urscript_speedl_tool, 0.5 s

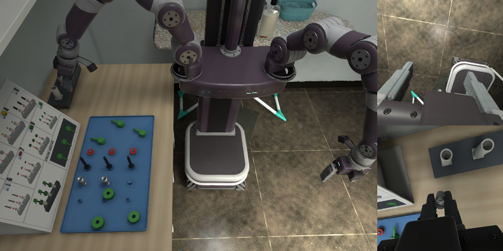R -468 695 705, -35 94 -2, -1 1 100, 18. L 557 855 385, 0 100 0, -100 0 1, 94. Base. Camera 1633, 0 81 59, 100 -1 0

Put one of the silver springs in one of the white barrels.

speedl(in_tool([0.133, 0.184, 0.048, -0.06, 0.13, 0.11]), a=5) # right
rq_move(219) # right
speedl(in_tool([0.000, 0.000, 0.000, 0.00, 0.00, 0.00]), a=5) # left
rq_move(0) # left
set_base([0.000, 0.000, 0.000])
